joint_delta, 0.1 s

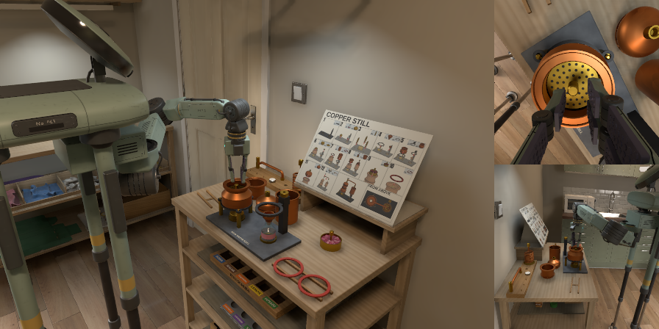R joints -60 107 68 127 -116 -97 47, 566 -47 185, 1 1 -100, 87 -49 0, 24. Torso joints 621. Base. Camera -121 -1011 715, 56 74 -38, 80 -61 0

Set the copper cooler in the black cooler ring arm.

R541518503443491488530540
